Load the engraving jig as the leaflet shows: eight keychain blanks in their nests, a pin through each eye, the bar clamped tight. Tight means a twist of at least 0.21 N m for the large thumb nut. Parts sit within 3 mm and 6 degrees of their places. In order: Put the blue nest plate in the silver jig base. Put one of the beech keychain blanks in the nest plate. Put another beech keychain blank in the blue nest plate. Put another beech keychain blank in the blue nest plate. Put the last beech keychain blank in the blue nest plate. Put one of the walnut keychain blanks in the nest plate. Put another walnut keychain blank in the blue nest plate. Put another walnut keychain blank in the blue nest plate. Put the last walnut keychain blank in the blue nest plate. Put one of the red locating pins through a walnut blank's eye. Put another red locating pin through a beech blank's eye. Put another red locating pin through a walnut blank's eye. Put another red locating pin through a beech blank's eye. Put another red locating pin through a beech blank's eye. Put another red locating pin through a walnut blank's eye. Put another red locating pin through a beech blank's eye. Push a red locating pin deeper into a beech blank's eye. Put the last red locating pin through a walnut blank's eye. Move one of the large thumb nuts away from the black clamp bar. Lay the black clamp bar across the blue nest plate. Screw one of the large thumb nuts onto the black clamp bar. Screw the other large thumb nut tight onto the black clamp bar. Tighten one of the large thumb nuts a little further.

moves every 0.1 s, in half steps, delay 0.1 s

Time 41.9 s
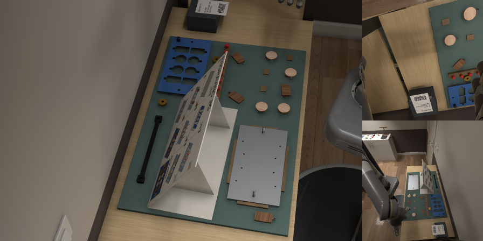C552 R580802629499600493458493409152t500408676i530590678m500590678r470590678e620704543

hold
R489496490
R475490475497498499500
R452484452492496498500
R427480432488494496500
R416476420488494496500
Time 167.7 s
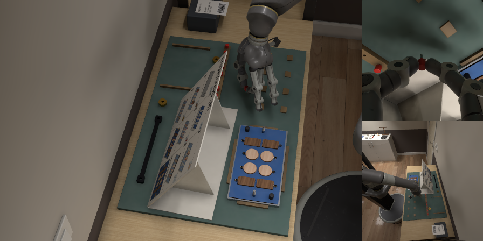C552 R536848558492598481560490421008t500482675i530600674m500514678r470597675e622720567

R481506385
R466508380
R467508382
R473506406
R482504441
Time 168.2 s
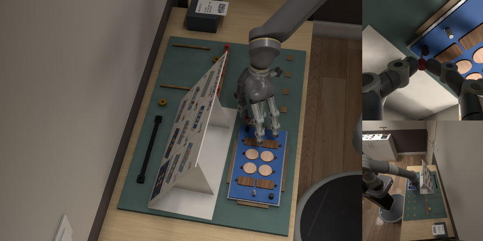C552 R533850529493598481560489421008t500482675i530596676m500513678r470595676e611717555

R492502472
R497500492
hold
hold
hold
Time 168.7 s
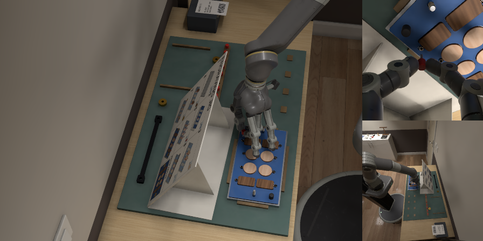C552 R529850518493598481560489421008t500482675i530596676m500514678r470595676e607718552

hold
R502510499
R502520499
R500518500
R500512500
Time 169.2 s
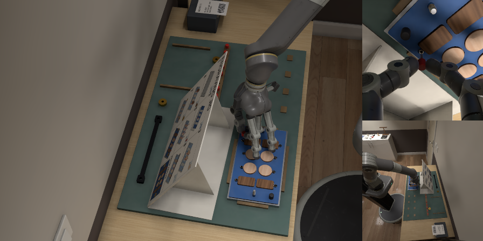C552 R529853518493598480561489421008t500482675i530596676m500514678r470595676e606719553

hold
hold
hold
R499500498
Rt500506498i500499500m500490496
R497502499
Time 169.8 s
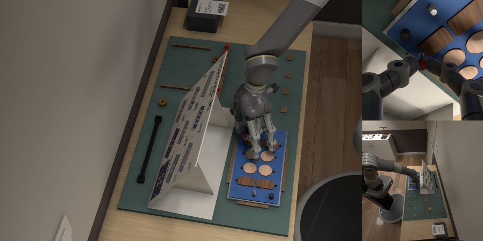C552 R529854517493598480561489421008t500483675i530596676m500514678r470595676e604719553

R498506501
R500508500m500491497
R502510499
R502510499t500505498
R501508502
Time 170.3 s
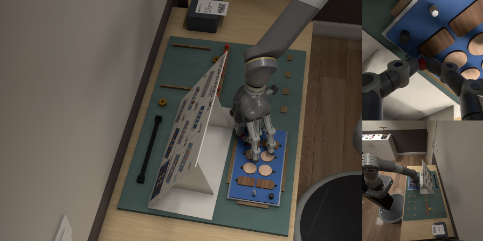C552 R529856517493598480561489421008t500483675i530595676m500514678r470595676e603720553

R501508502
R502510499
R501508497
hold
R500500500
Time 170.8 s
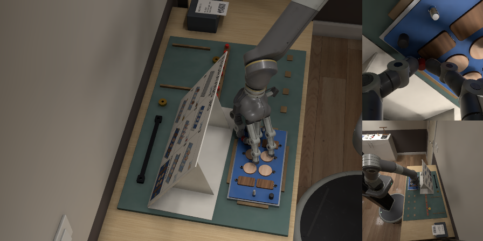C552 R529858517493598480561489421008t500482675i530595676m500513678r470595676e602721553

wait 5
Rt500504499m500494498
Rt500501500m500499500
Rt500499500m500501500
Rt500498500m500503500
R500502500t500496500m500504500
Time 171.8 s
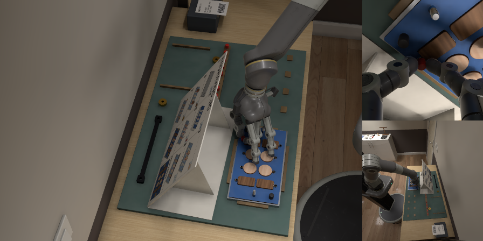C552 R529858517493598480561489421010t500481676i530595676m500514678r470595676e602721553

Rt500495500i500504498m500507500r500504498
Rt500495500i500515492m500508500r500516492
Rt500498500i500520489m500507500r500517491
Ri500519488m500505500r500516490
Ri500515489m500501500r500513491
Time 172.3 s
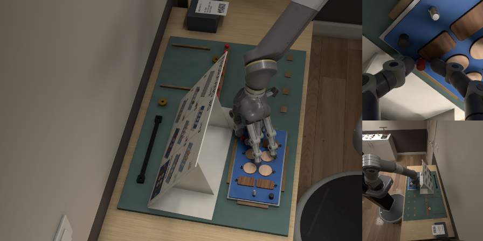C552 R529858517493598480561489421021t500476676i530604672m500521678r470605672e602721553

Ri500510492m500499500r500512491
R501496502m500498500r500509493
R501492502i500503497
R501484502
R499480503
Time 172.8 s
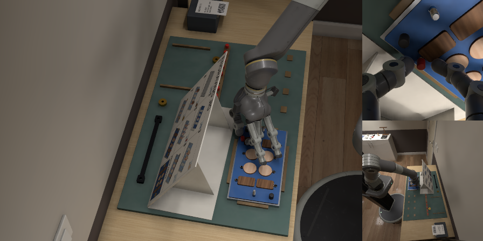C552 R529858517493598481561489421023t500476676i530623658m500522678r470623658e602721553

R501482509i500501499
R503486524
R509486553
R516484582500502500500
R520482605498504501500
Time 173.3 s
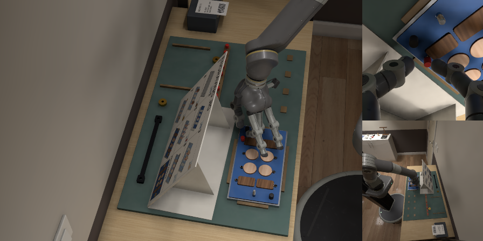C552 R530853524493598481561489421022t500476676i530624657m500522678r470624657e608719555

R520484617500504500500
R514486618500504500500
R505490615
R487496609
R467502598502498499500
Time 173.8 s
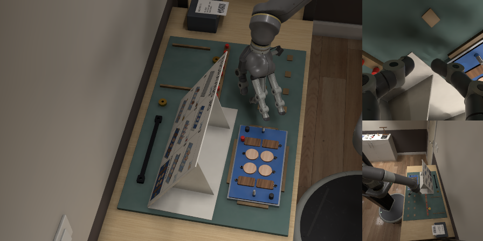C552 R535849555492598480558489419022t500476676i530624657m500522678r470624657e621720566

R441508579502496499500
R423514555502496499500
R418524520
R426532494503498501500
R448538485
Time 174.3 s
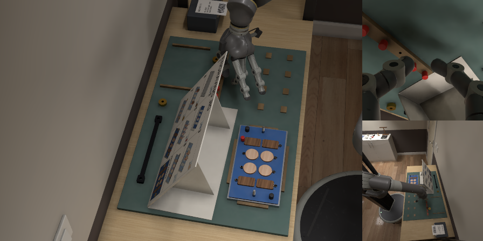C552 R519852573493598480560488421022t500476676i530624657m500522678r470624657e611733578

R472536489
R489526493
R497516495
hold
hold
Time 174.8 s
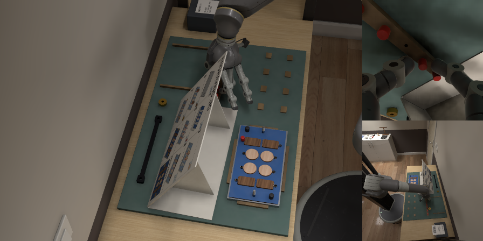C552 R511860571493598480561489422022t500476676i530624657m500522678r470624657e602739579

R500500500
hold
Rt500505500m500496500
R500498500
Rt500505500m500495500
Rt500505500m500495500
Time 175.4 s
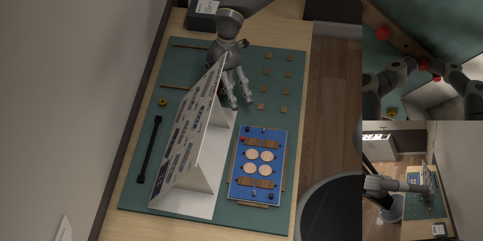C552 R511860571493598481561489422015t500480676i530624657m500519678r470624657e602739579

Rt500501500m500495500
Rm500495500
Rt500502499m500499499
R500496500t500506498i500498502m500495498r500498501
R500492500i500494505m500494497r500494505
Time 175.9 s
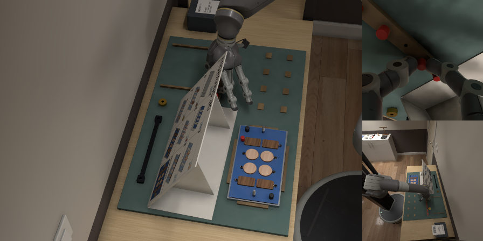C552 R511860571493598481561489422011t500481676i530624657m500515678r470624657e602739579

R500486500i500493506m500495498r500493506
R500482500t500504499i500492506m500496499r500492506
R497478499i500492506r500492506
R499476498i500492505r500493505
R506478499t500503499i500494504m500495498r500493504
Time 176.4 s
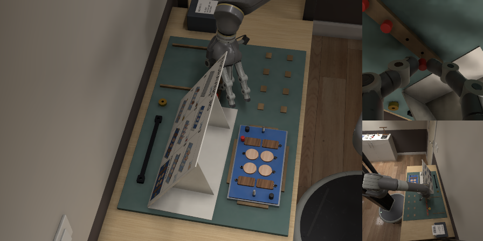C552 R511855571493598481561489421009t500483676i530614665m500515678r470613666e604737578

R516482499i500495503
R538482500
R562480497
R579480484
R585484462m500494498
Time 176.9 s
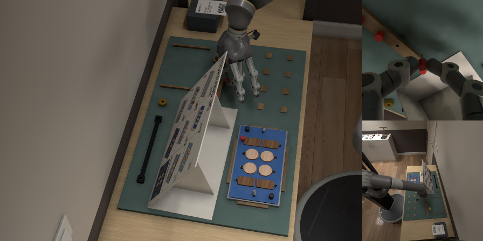C552 R521849570492598481561489421009t500483676i530608669m500515678r470607669e612730576

R569486436i500499501r500500501
R548486414t500504498i500498502m500493497r500499501
R528490398t500505498i500496503m500492497r500496503
R512498389i500493504m500491496r500494504
R496508387t500506498m500490496r500493504
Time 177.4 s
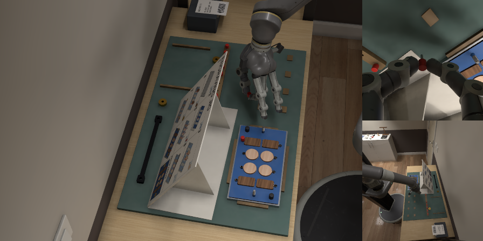C552 R536846548492598481561490421008t500483676i530605671m500515678r470605671e622718563

R484512387t500507498i500494503m500489496
R480512388i500494503
R481512389r500497501
R484512397t500507497r500496501
R487510414
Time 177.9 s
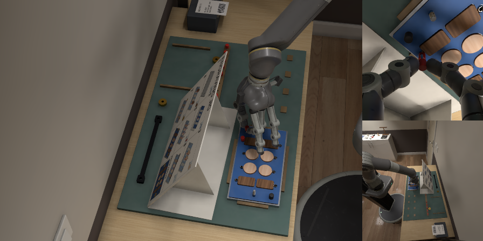C552 R531850517493598481561489421008t500483676i530596676m500514678r470598675e610716552

R491506440i500498501r500498501
R493502466
R496500486t500506498r500499501
Rt500503499m500493497
Rt500502499i500504498m500495498r500504498
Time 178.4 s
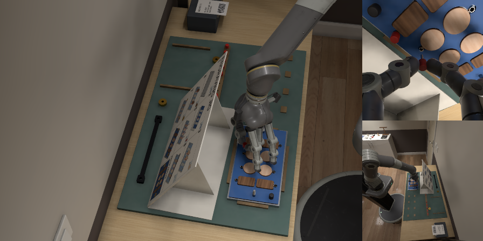C552 R529851505493598481561489421008t500483676i530595676m500515678r470595676e603717546

Ri500508496r500507496
R501502502i500509495r500509495
R502510499i500507496r500507496
R502516499
R500516500i500503498r500503498
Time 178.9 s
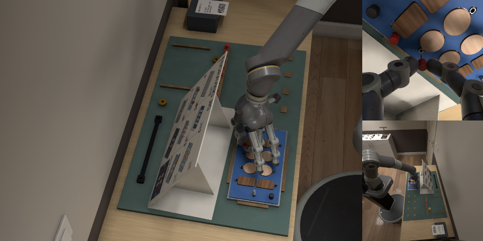C552 R529852505493598481561489421009t500483676i530604672m500515678r470604671e603718547

R501510502
R500504500
hold
hold
hold
R500502500i500502499r500501500
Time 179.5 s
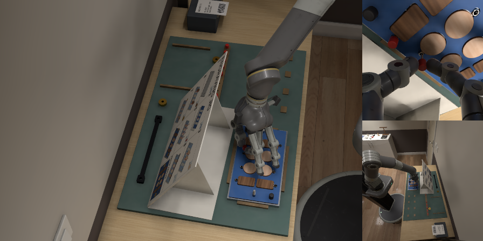C552 R529854505493598481561489422009t500483676i530606670m500515678r470606670e601719547

R500504500m500496498r500502499
R498506501t500502499i500503499r500502499
R498506501i500502499r500502499
R500506500r500502499
R503508501
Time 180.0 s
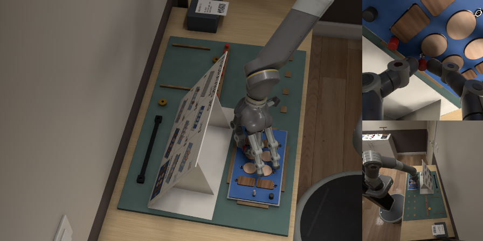C552 R529856505493598481561489421009t500482676i530609669m500515677r470609668e600719547

R503510501
R500508500
R499508498
R500510500
R501508502
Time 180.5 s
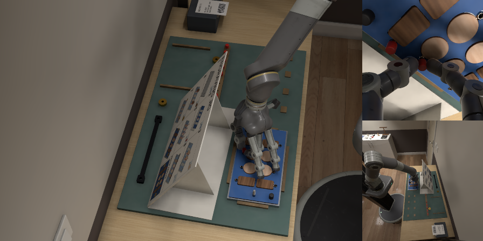C552 R529858505493598481561489422009t500482676i530609669m500515677r470610668e598720547

hold
R500500500
hold
Rt500502500i500501499m500498500
hold
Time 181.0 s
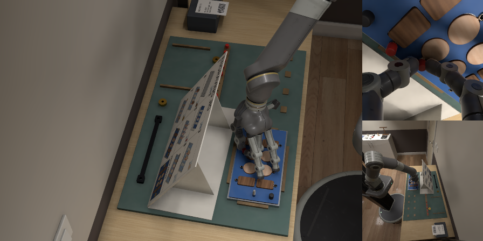C552 R529859505493598481561489421007t500483675i530609668m500513677r470610668e598720547

hold
R500500500
Rt500502499m500498499
Rt500501500m500499500
Rt500499500m500501500
Rt500498500m500502500
Rt500496500m500503500
Rt500496500m500504500
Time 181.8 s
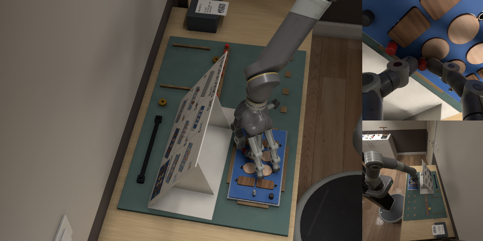C552 R529859505493598481561489421011t500481676i530610668m500516677r470610668e598720547

Rt500495500m500504500
hold
Rt500496500m500501500
hold
hold
R500496500
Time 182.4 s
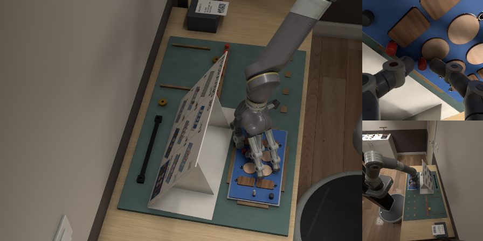C552 R529859505493598481561489421020t500476676i530610668m500520677r470610668e598720547

R500492500
R501484502t500501500i500505497r500505496
R500482504i500509493m500501500r500510493
R501484506i500511492r500511492
R503484520498500501500i500509493r500509493
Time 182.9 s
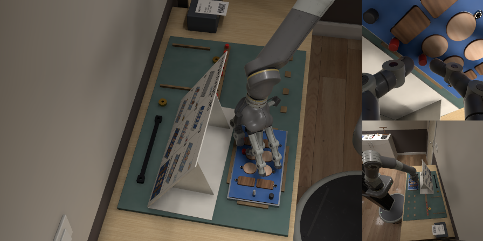C552 R529855506493598481561489422021t500476676i530616663m500520677r470617663e600719547

R505476546
R506470571497500502500i500503498m500501500r500503497
R507468592496500505500r500502498
R510470604496500505500
R513472609496500505500
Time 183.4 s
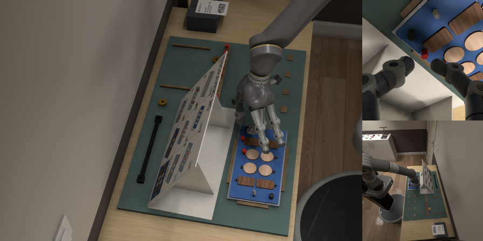C552 R531848524490597479561489422021t500476676i530624658m500521678r470624657e612717554

R509476610498500504500i500502498
R499480609498500504500
R484488607496500505500
R470498603494500506500
R456512593495500508500
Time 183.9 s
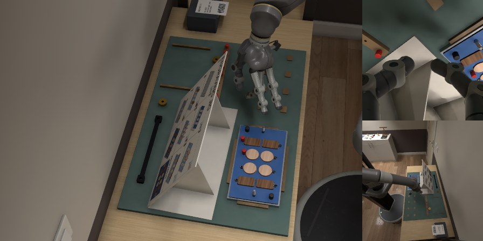C552 R530842554485596475562489422022t500476676i530623659m500521678r470624657e626720568

R443526571496502509500
R435538540495502510500
R437552504495500510500
R446558482496500509500
R462552476497502507500
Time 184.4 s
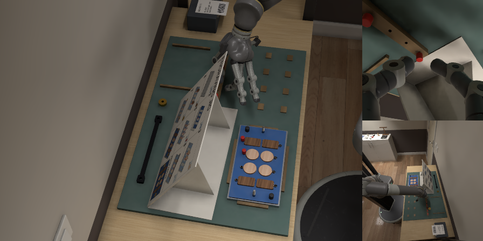C552 R516851567478593469563489423022t500476676i530623659m500521678r470624657e619735584

R478540483
R492526491
R497512495501500502500
hold
hold
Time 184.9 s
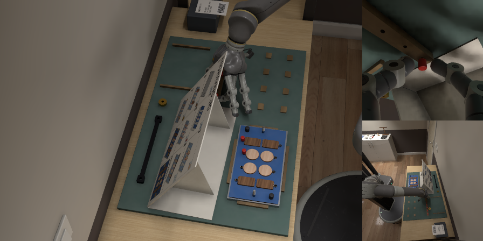C552 R510860563475592468563490423022t500476676i530623659m500521678r470624657e612742587

hold
hold
hold
R498502501
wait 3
R501498497t500504500i500502498m500497500
R499496498m500496500
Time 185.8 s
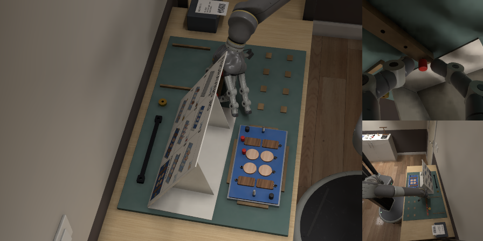C552 R510861563475592468563490423022t500476676i530623659m500521678r470624657e612742587

Rt500504500
R500500500t500504500m500496500
Rt500504500m500496500
R500498500t500504500
R500496500t500499500m500501500
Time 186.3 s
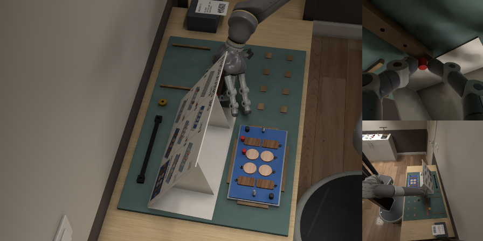C552 R510860563475592468563490423011t500482676i530622659m500516678r470624657e612741586

R500494500t500502499i500502498m500496498r500499501
R500488500t500505498i500498501m500491497r500495504
R500482500t500507497i500494505m500489496r500493506
R500478500i500492506r500492506
R500476500t500507498i500494504r500492506
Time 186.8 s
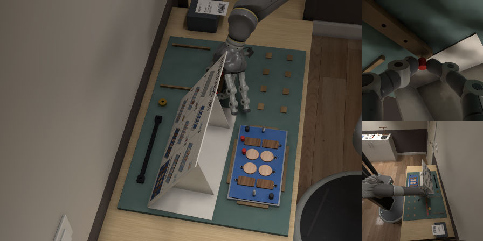C552 R510858563475592468563490423008t500483675i530617664m500514677r470620660e613740586

R506478501i500496503r500492506
R514482500500502500500i500499500r500492505
R539482495500504500500i500501499r500492505
R559480485500510500500r500492505
R564486463500518500500i500495503r500492505
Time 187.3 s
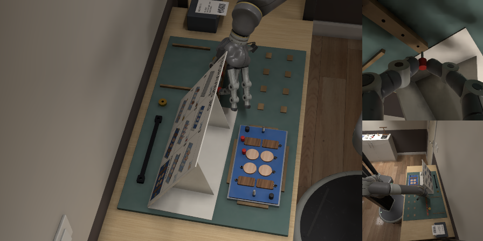C552 R514852563475592469561490422008t500483676i530607670m500515677r470608669e618735584

R553494437500524500500r500492504
R531500410500530500500r500492504
R516500393499534498500
R506498400499530498500i500498501r500496502
R503498414500524500500
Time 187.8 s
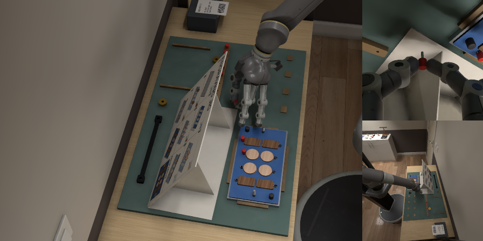C552 R526850543467592476540491409008t500483676i530603673m500515677r470597675e621719564

R501498422500522500500e476472416
R500496425500518500500i500498501e482480429
R500498427500512500500e484486437
R498498428500508500500e484490440
R499500426500506500500e483492442
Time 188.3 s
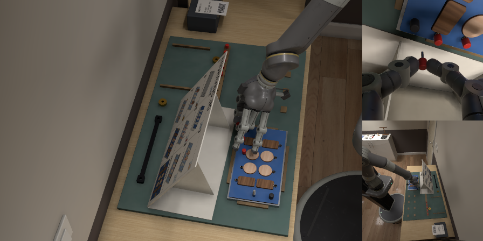C552 R526849521463591483521491403008t500483676i530600674m500515677r470595676e614711541

R497502422500504500500e482496448
R493502420e479500452
R491502416500502500500e477502455
R492504411500504500500e474504457
R492504406e472508459
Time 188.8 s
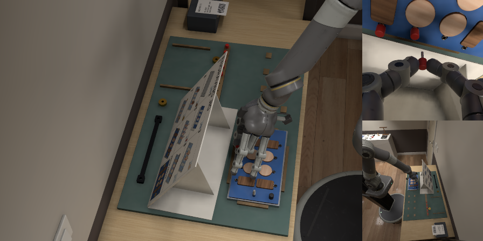C552 R525850502463591485518491402008t500483676i530600674m500515677r470595676e609710526

R494502422
R498502447498502501500
R500500474
R499498491
hold
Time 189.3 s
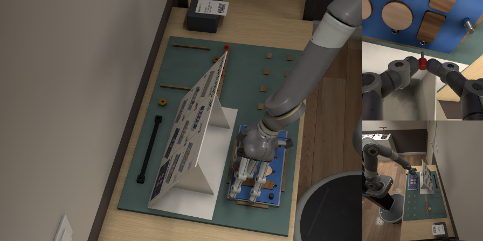C552 R524851482462591485516491402008t500483676i530600674m500515677r470595676e604712518

hold
R503510501
R504520502
R503518501
R502510499
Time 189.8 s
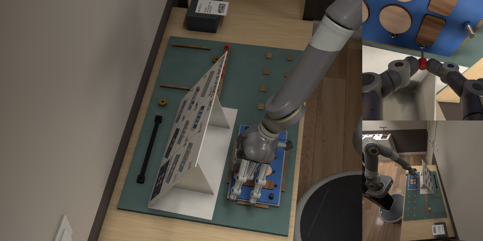C552 R524853481462591485516490402008t500483676i530600674m500515677r470595676e602712516

R500504500
R500502500
hold
hold
hold
R500504500i500499500m500492497
